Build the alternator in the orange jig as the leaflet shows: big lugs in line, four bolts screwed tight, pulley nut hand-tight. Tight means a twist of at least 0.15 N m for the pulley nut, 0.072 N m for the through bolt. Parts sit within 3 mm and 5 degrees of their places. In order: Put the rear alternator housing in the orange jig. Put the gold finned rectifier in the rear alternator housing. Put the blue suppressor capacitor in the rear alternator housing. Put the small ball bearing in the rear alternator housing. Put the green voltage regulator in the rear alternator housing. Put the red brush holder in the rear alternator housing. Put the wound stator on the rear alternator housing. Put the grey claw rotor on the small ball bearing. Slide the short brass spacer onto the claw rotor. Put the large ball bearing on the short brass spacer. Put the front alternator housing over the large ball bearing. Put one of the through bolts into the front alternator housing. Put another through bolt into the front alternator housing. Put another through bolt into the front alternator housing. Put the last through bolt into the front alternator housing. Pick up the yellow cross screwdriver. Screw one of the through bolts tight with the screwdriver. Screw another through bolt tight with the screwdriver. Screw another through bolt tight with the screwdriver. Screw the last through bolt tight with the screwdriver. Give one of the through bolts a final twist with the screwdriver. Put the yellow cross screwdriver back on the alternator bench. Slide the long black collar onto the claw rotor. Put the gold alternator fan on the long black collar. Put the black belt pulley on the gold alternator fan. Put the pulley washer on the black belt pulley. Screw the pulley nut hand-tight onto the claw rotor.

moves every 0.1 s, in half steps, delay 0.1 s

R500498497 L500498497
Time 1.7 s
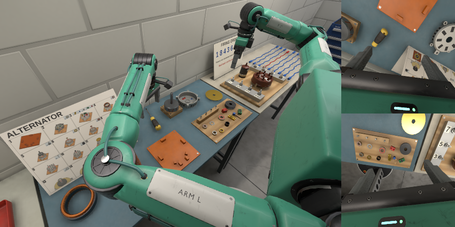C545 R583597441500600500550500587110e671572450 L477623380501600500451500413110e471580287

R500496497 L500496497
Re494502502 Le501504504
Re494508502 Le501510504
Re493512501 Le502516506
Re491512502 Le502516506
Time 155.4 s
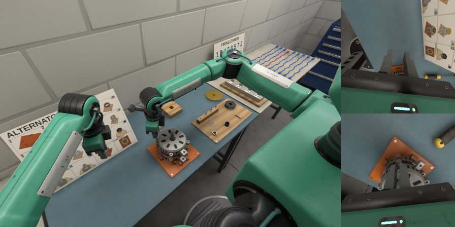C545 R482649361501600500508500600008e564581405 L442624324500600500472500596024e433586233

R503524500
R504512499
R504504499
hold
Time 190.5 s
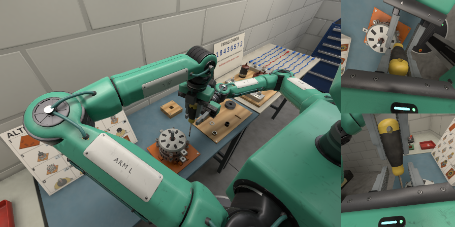C545 R521618360432506427426500568043e650616427 L521609358501600501585500448031e446559304

R562494562 L503504500497404503500
R558494561 L501506499499394501500
R546494548 L499506496500394500500
R533496535 L497508494501394501500e509468486
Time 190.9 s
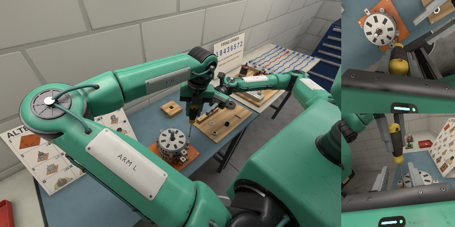C545 R533617373432506427427500568043e663615424 L522610358500600500600500504031e448555303

R518496519 L496506496501394501500e512464486
L497506497500394500500
L497506497500394500500
L497508497501394501500
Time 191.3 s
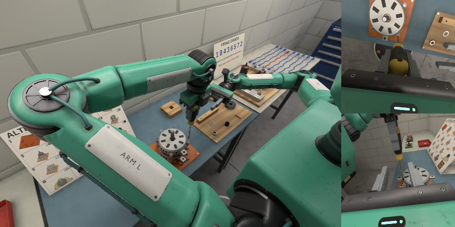C545 R538616378432505427426500568043e668614422 L521612358500600500567500574031e450548300

L499504496501416501500
L499500496500458500500
hold
hold
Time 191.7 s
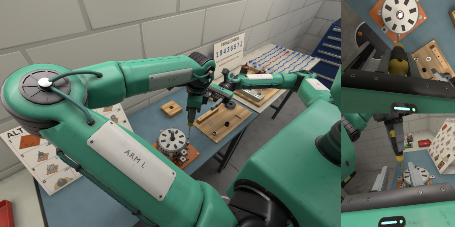C545 R538616378432505427426500568043e668614422 L521614358500600500516500599031e451543298

L500498497
L502502496
L503512494503500500500
L500516494e497504500
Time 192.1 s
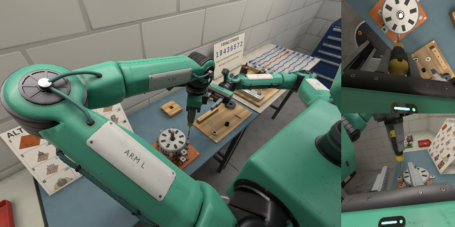C545 R537616378432505427426500568043e668614422 L521614358500600500516500599031e451544298

L499514496e499502501
L500508497500518500500
L500504497500550500500
L500502497500574500500
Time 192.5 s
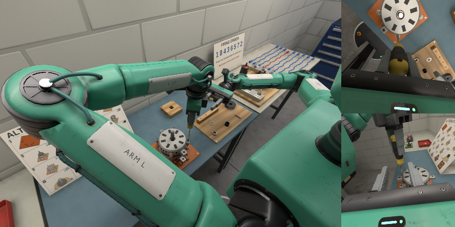C545 R537616378432505427426500568043e668614422 L521617358500600501520499598031e451544299

L499502499499582499500
L499504499499582499500
L500504497499580499500
L500504497500580500500e491526508
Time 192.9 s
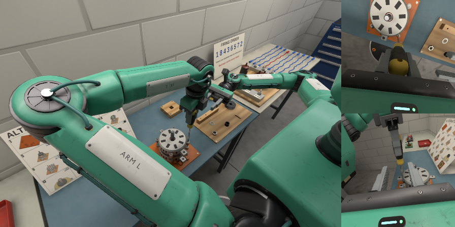C545 R537616378432505427426500568043e668614422 L521617358501600500575500566031e448552301

L500502497500580500500
L500502497499582499500
L500502497499582499500
L500502497499588499500
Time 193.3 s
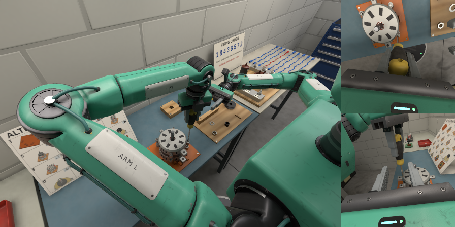C545 R537616378432505427426500568043e668614422 L521617358500600500598500520031e447556302

L502502496499602499500e493530510
L502502496499610499500
L502502496499612499500
L502502496499614499500e495534513
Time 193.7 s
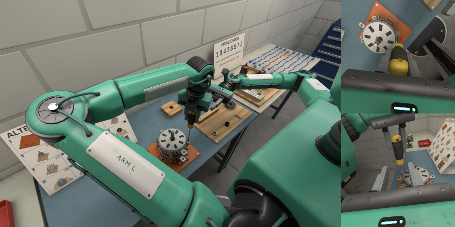C545 R537616378432505427426500568043e668614422 L521617358500600499587500451031e446562305

L502502496499612499500
L502502496499612499500
L499502496499612499500
L499502496499612499500e496530507
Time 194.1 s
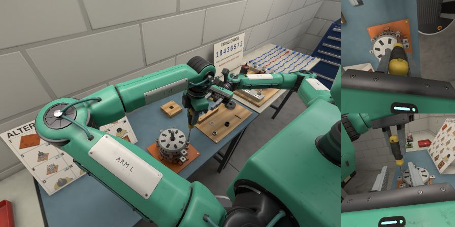C545 R537616378432505427426500568043e668614422 L521617358499600499512499401031e445570307

L500502497499614499500
L502502496499614499500
L502502496500612500500
L500502497499612499500e500524506
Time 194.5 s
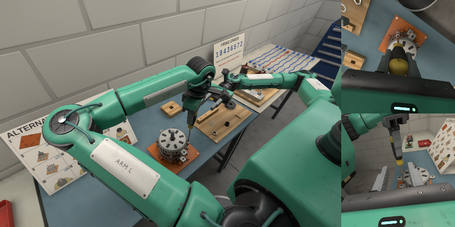C545 R537616378432505427426500568043e668614422 L521617358499600500443499418031e444574309

L500502497499612499500
L500502497500612500500e499514501
L500502497500612500500e500496497
L500502497500588500500
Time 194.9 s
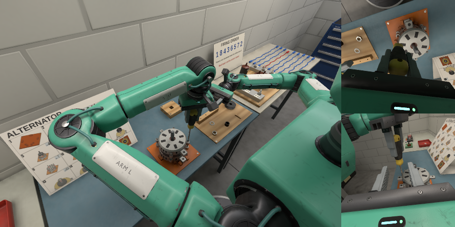C545 R537616378432505427426500568043e668614422 L521617358499600500401499486031e444578310

L500502497500542500500
hold
hold
hold
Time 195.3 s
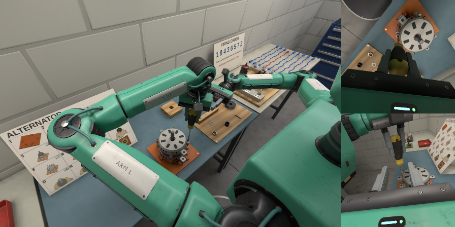C545 R537616378432505427426500568043e668614422 L521617358499600500403499526031e444578309

L499496496501496499500
L497488497500484500500
L497488497500446500500e500480494
L500494497500408500500e502472493
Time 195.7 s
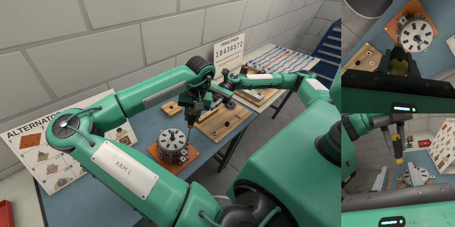C545 R537616378432505427426500568043e668614422 L520616357499600500401499516031e444577309

L500498497500386500500
L500498497501384499500
L500498497501382501500e502470490
L500498497501384501500
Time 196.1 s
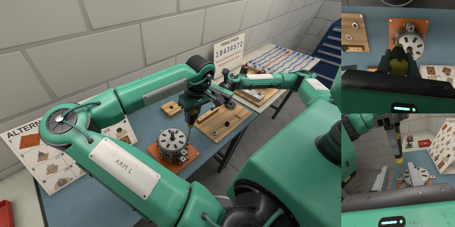C545 R537616378432505427426500568043e668614422 L520616357499600500421499439031e444571307

L501498499501384501500
L500498497501384499500e502472487
L500498497501382499500
L500498497501384501500e506466489
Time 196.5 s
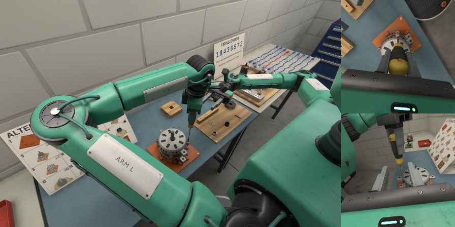C545 R537616378432505427426500568043e668614422 L521616358500600499506499400031e445563305

L500498497501382501500
L500496497501382501500
L500498497500382500500e507466487
L500498497500382500500
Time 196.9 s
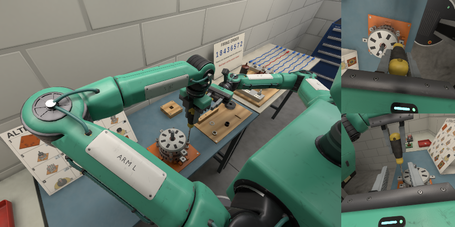C545 R537616378432505427426500568043e668614422 L521616358500600499580499440031e447556302

L500498497501382501500
L500498497501384501500e512462486
L500498497503382500500
L500498497501382501500
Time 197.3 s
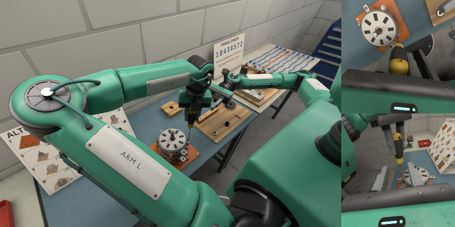C545 R537616378432505427426500568043e668614422 L521616358501600500599499512031e449549300

L500498497500384500500e519460490
L499498499500384500500
L500498497501384501500
L500498497501390501500
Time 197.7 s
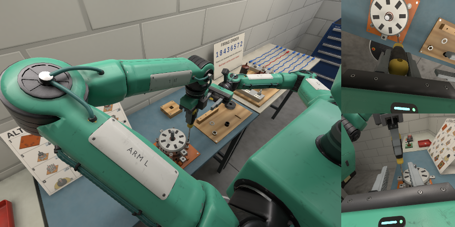C545 R537616378432505427426500568043e668614422 L521616358501600500545499589031e454538297

L500496497500430500500
L500498497500474500500
hold
hold
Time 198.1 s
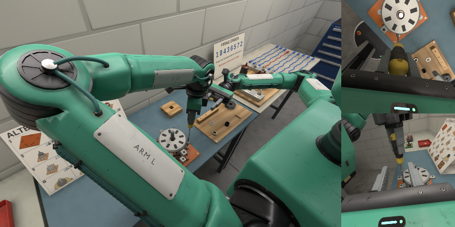C545 R537616378432505427426500568043e668614422 L521616358501600500516499599031e456535296

L499504496
L499510496500508500500
L499508496500548500500e489520505
L499502496500592500500e480536508
